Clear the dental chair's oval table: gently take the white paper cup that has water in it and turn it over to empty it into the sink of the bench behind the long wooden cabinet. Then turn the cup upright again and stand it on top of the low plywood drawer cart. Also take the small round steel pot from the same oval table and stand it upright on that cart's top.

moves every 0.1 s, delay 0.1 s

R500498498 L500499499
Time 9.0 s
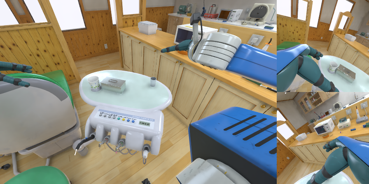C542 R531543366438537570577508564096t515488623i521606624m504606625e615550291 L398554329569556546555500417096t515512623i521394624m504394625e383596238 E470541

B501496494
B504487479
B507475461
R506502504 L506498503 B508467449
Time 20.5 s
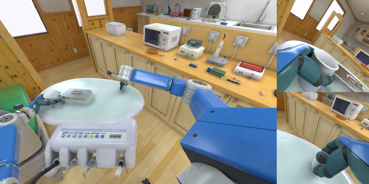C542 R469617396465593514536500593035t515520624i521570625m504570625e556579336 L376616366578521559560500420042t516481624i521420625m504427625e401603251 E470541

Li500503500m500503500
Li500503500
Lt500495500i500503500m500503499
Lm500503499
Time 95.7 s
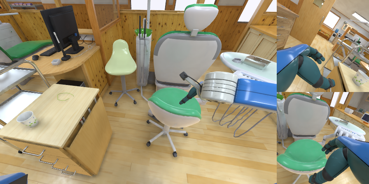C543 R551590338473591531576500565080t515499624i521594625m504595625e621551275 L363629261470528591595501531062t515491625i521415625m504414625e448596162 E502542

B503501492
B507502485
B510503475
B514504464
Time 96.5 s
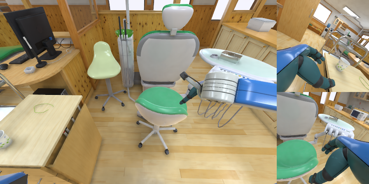C543 R551590338474591531576500565080t515499624i521594625m504595625e622551274 L363629261470528591595500531062t515491625i521415625m504414625e449596162 E502542

B529507426
B530508421
B532508417
B532508416
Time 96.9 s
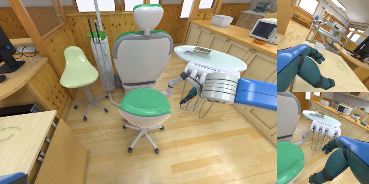C543 R552590338474591531576500565080t515499624i521594625m504595625e622551274 L363629261470528591595500531062t515491625i521415625m504414625e449596162 E502542

B533508415
B532508415
B532508417
B531508419
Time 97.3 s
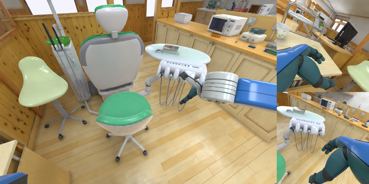C543 R552590338474591531576500565080t515499624i521594625m504595625e622551274 L363629261470528591595500531062t515491625i521415625m504414625e449596162 E502542

B529508423
B527507429
B525506436
B522506442
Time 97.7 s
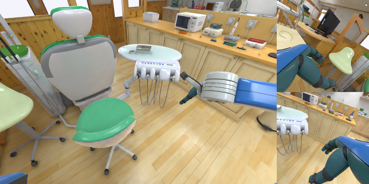C543 R552590338474591531576500565080t515499624i521594625m504595625e622551274 L363629261470528591595500531062t515491625i521415625m504414625e449596162 E502542

B518505451
B515504459
B512503469
B508503480
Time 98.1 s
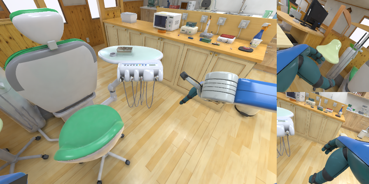C543 R552590338474591531576500565080t515499624i521594625m504595625e622551274 L363629261470528591595500531062t515491625i521415625m504414625e449596162 E502542

B504502490
hold
hold
hold
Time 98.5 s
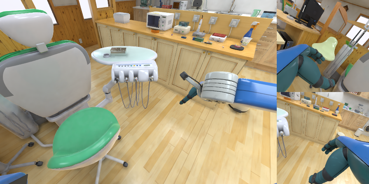C543 R552590338474591531576500565080t515499624i521594625m504595625e622551274 L363629261470528591595500531062t515491625i521415625m504414625e449596162 E502542

hold
hold
hold
hold
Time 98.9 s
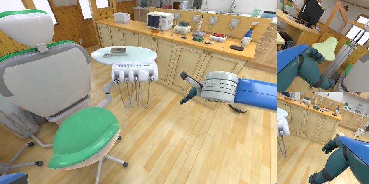C543 R551590338474591531576500565080t515499624i521594625m504595625e622551274 L363629261470528591595500531062t515491625i521415625m504414625e449596162 E502542

E512503
E538511
E573522
E603531
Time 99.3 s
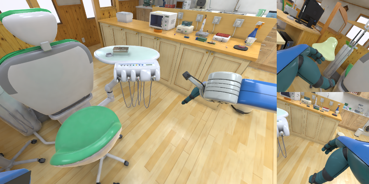C543 R556590335475591532578500562080t515499624i521594625m504595625e624550269 L365629266474528592596500527062t515491625i521415625m504414625e446596164 E504543

E619536
E615535
E593528
E558518
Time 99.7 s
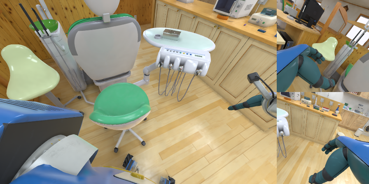C551 R597587301491591540597500523080t515499624i521594625m504595625e629547212 L394626321516528595599500483062t515491625i521415625m504414625e424593193 E530551

hold
hold
hold
hold
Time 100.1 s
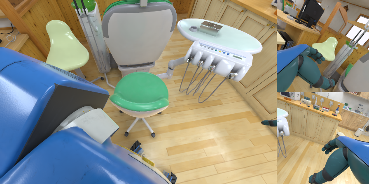C555 R609585280499591541600500503080t515499624i521594625m504595625e623546187 L414624340534528590593500464062t515491625i521415625m504414625e419592209 E541554

hold
hold
hold
R499501500 L499501500
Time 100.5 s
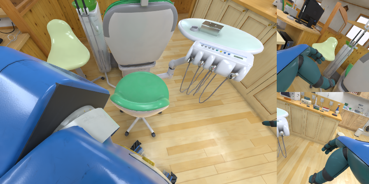C555 R609585280499591541600500503080t515499624i521594625m504595625e623546186 L415624340535528589593500464062t515491625i521415625m504414625e419592209 E541554

R499504500e500505500 L499504500e500505500
R499508500e500509500 L499508500e500509500
R499511500e500513500 L500512500e499513500
R500514500e500516500 L500515500e499516500
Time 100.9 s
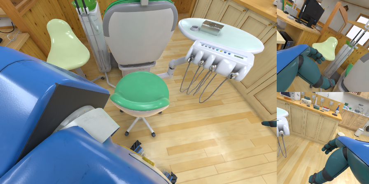C555 R609586280499591541600500503080t515499624i521594625m504595625e623546186 L415625340535528589593500464062t515491625i521415625m504414625e419592209 E541554

R499518500e500520500 L500519500e499520500
R499521500e500523500 L499522500e500523500
R499525499e500525500 L499526499e503525500
R500528499e500526499 L499529499e506528500
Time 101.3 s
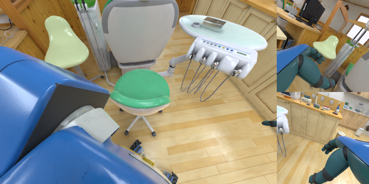C555 R609586280499591541600500503080t515499624i521594625m504595625e623546186 L415625340535528589593500464062t515491625i521415625m504414625e419592209 E541554

R499527500e500526500 L499527500e505527500
R499524500e500524500 L499524500e502525500
R499520500e500523500 L500521500e499522500
R500522499e500523499 L500523500e500523500
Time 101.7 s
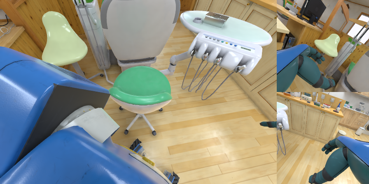C555 R609587280499591541600500503080t515499624i521594625m504595625e623547186 L415626340535528590593500464062t515491625i521415625m504414625e420593209 E541554

R500521499e500523500 L500522500e499523500
R500522500e500523500 L499522500e499523500
R499522500e500524501 L499523500e500523500
R499522500e500523500 L499522500e500523500
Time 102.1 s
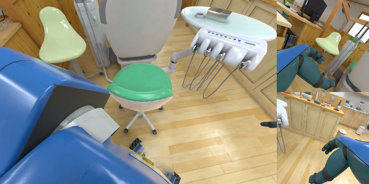C555 R609587280499591541600500503080t515499624i521594625m504595625e623547186 L415626340535528589593500464062t515491625i521415625m504414625e420593209 E541554

R499523500e500524500 L500523500e501524500
R499522500e500523500 L500522500e500523500
R499521500e500522500 L500522500e500522500
R499519500e500521500 L499520500e498521500
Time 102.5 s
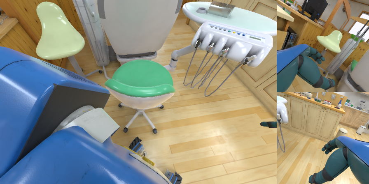C555 R609587280499591541600500503080t515499624i521594625m504595625e623547186 L415626340535528589593500464062t515491625i521415625m504414625e421593209 E541554

R499521500e500522500 L499522499e499522500
R500522500e500523500 L499522499e499523500
R500524500e500525500 L500525500e501525500
R500522500e500524500 L500523500e501524500
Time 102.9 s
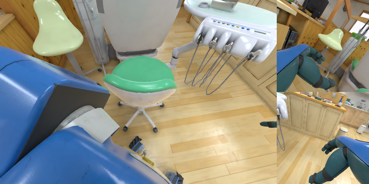C555 R609587280499591541600500503080t515499624i521594625m504595625e623547186 L415626340535528589593500464062t515491625i521415625m504414625e420593209 E541554

R499522499e500524500 L500523500e501523500
R499520499e500522500 L499520500e499521500
R499520500e500521500 L499520500e498521500
R499520500e500521500 L499520500e498521500
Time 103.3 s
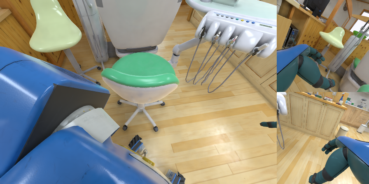C555 R609588280499591541600500503080t515499624i521594625m504595625e623547186 L415626340535528589593500464062t515491625i521415625m504414625e421593209 E541554

R499520500e500522500 L500521500e499522500
R499522500e500524500 L500523500e501524500
R500522500e500523500 L500523500e500523500
R500522500e500523500 L499522500e500523500
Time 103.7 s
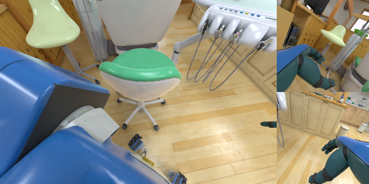C555 R609587280499591541600500503080t515499624i521594625m504595625e623548186 L415626340535528589593500464062t515491625i521415625m504414625e420594209 E541554

R500521500e500523500 L499522500e500523500
R499522500e500523500 L499523500e501524500
R499523500e500523500 L500523500e501523500
R499521500e500522500 L500521500e500522500
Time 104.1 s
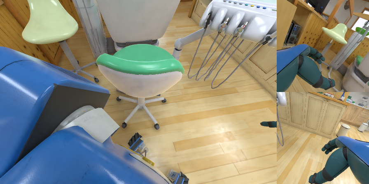C555 R609587280499591541600500503080t515499624i521594625m504595625e623548186 L415626340535528589593500464062t515491625i521415625m504414625e421594209 E541554

R499520499e500522500 L500521499e499521500
R499520499e500522500 L500521499e498521500
R500521500e500523500 L500522500e499522500
R500521500e500523500 L499521500e500523500
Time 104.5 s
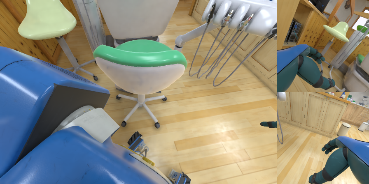C555 R609587280499591541600500503080t515499624i521594625m504595625e623547186 L415626340535528589593500464062t515491625i521415625m504414625e420593209 E541554

R500522500e500523500 L499522500e500524500
R499523500e500524500 L499523500e500524500
R499522500e500524500 L500523500e500524500
R499521500e500523500 L500522500e499523500
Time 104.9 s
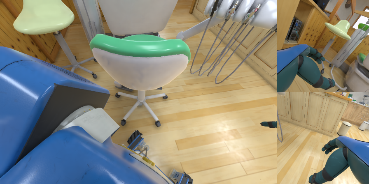C555 R609587280499591541600500503080t515499624i521594625m504595625e623547186 L415626340535528589593500464062t515491625i521415625m504414625e420593209 E541554

R500519500e500522500 L500520500e496521500
R500516500e500520500 L500517500e494518500
R500512500e500515500 L499513500e496514500
R499508500e500510500 L499509500e498510500
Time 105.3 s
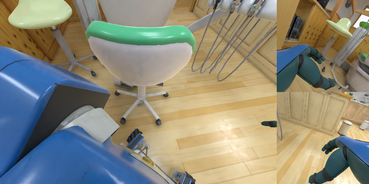C555 R609586280499591541600500503080t515499624i521594625m504595625e623547186 L415625340535528589593500464062t515491625i521415625m504414625e419592209 E541554

R499505500 L499505500e500506500
hold
hold
hold
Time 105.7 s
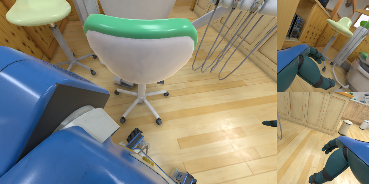C555 R609585280499591541600500503080t515499624i521594625m504595625e623546186 L415624340535528589593500464062t515491625i521415625m504414625e418592209 E541554

L500501500
R500504500e500506500 L500505500e500506500
R500512500e500513500 L500512500e500513500
R499521500e500521500 L500521500e501521500
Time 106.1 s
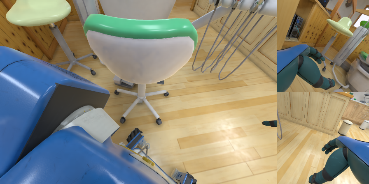C555 R609585280499591541600500503080t515499624i521594625m504595625e623546186 L415624340535528589593500464062t515491625i521415625m504414625e419592209 E541554

R499526500e500525500 L500527500e505526500
R499527500e500526500 L499528499e505527500
R500526500e500525499 L499526500e503526500
R500523499e500524499 L500523500e501524500
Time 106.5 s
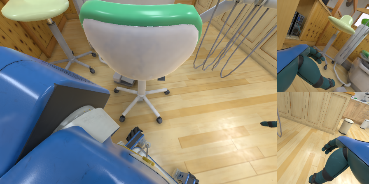C555 R609587280499591541600500503080t515499624i521594625m504595625e623547186 L415626340535528589593500464062t515491625i521415625m504414625e420593209 E541554

R500522499e500523499 L500523500e500523500
R500521500e500523500 L500522500e500522500
R500520500e500522500 L500521500e500521500
R499519500e500521500 L500520500e500521500
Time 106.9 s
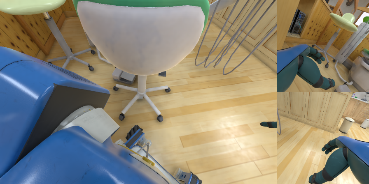C555 R609587280499591541600500503080t515499624i521594625m504595625e623547186 L415626340535528590593500464062t515491625i521415625m504414625e420593209 E541554

R499519500e500520500 L500519500e499521500
R499521500e500522500 L499521500e499522500
R500519500e500521500 L500519500e497521500
R500514500e500518500 L500514500e493516500
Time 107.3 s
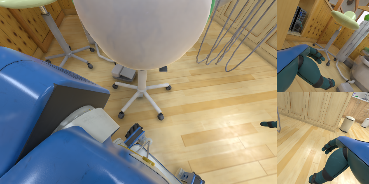C555 R609587280499591541600500503080t515499624i521594625m504595625e623547186 L415626340535528589593500464062t515491625i521415625m504414625e420593209 E541554

R500505500e500510500 L500506500
hold
hold
hold
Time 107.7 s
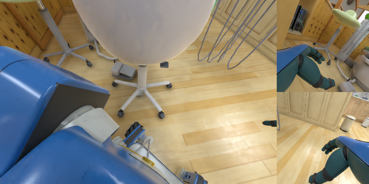C555 R609585280499591541600500503080t515499624i521594625m504595625e623546186 L415624340535528589593500464062t515491625i521415625m504414625e418591209 E541554

hold
L500500502
L500503511499504500500e490504510
L501506524499508501500e479508522
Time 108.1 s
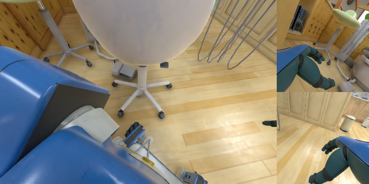C555 R609585280499591541600500503080t515499624i521594625m504595625e623546186 L415624340535528589593500464062t515491625i521415625m504414625e418592209 E541554

L502510539498513501500e467512538
L504513549497516502500e462513549
L509520550497519501500e467514553
L515525545498521501500e475514552
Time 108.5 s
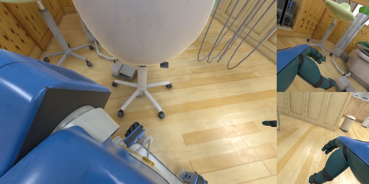C555 R609585280499591541600500503080t515499624i521594625m504595625e623546186 L416628353547531583587500450062t515491625i521415625m504414625e408596221 E541554

L522532535499521500500e486516546
L527535527499520501500i500501500
L531538518499519500500i501500500
L533539513499518500500i501500500
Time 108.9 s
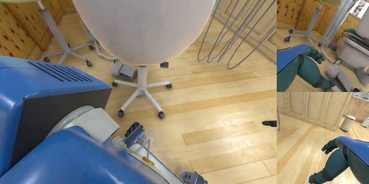C555 R609585280499591541600500503080t515499624i521594625m504595625e623546186 L424639367567532566570500429061t515491625i521415625m504414625e401602239 E541554

L533538508500517499500i500499500
L533537507500516499500i499501500
L533537505500516499500i499500500m500501500
L534537505500516500500
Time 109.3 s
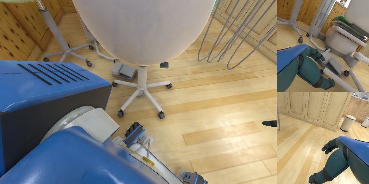C555 R609585280499591541600500503080t515499624i521594625m504595625e623546186 L438654370581532549552499414062t515491625i521415625m504414625e405610250 E541554

L534538505501516500500
L534537506501516499500i500501500
L534537505500516499500t500499500i501500500
L533536506500516499500
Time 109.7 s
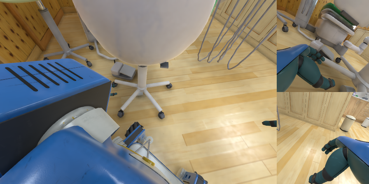C555 R609585280499591541600500503080t515499624i521594625m504595625e623546186 L451669372590530531533500405061t515491625i521415625m504415625e412617263 E541554

L531534505500515500500
L526528505500513500500
L517517502500508500500i499500500
hold
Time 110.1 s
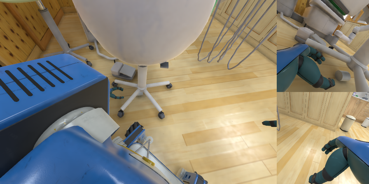C555 R609585280499591541600500503080t515499624i521594625m504595625e623546186 L463682373595529513513500401060t515491625i522416625m504415625e420621279 E541554

hold
hold
hold
L509503503t500497500i500502500m500501500
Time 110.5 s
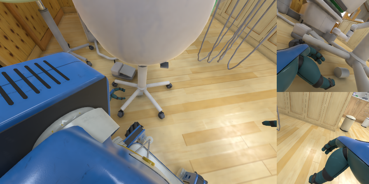C555 R609585280499591541600500503080t515499624i521594625m504595625e623546186 L465684373595529510510500401060t515491625i521415625m504415625e421621281 E541554

L519507505t500493500i500505500m500503500
L528509507500500499500t500497500i500503500m500501500
L529509507t500501500i501500500m500501500
L529508507500500499500
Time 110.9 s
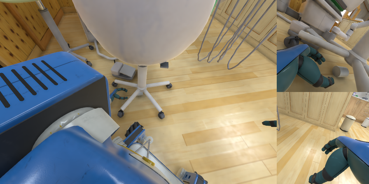C555 R609585280499591541600500503080t515499624i521594625m504595625e623546186 L470687375595529510510500401053t515486625i521419625m504417625e425623284 E541554

L526507507500500499500i500498500
L524505506
L522503506
L519501506
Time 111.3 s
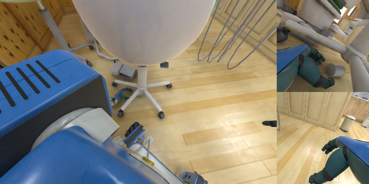C555 R609585280499591541600500503080t515499624i521594625m504595625e623546186 L481690378596527510510500401057t515489625i521417625m504417625e433624289 E541554

L517501505
L517500505
L516500504
L511499503
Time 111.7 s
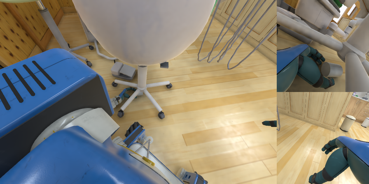C555 R609585280499591541600500503080t515499624i521594625m504595625e623546186 L488691380596527510510500401057t515489625i521417625m504417625e437625292 E541554

hold
hold
hold
hold
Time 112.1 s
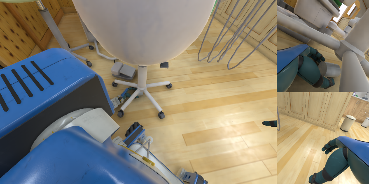C555 R609585280499591541600500503080t515499624i521594625m504595625e623546186 L491691381596527510510500401057t515489625i521417625m504417625e439625292 E541554

hold
L500498500
hold
L500498500
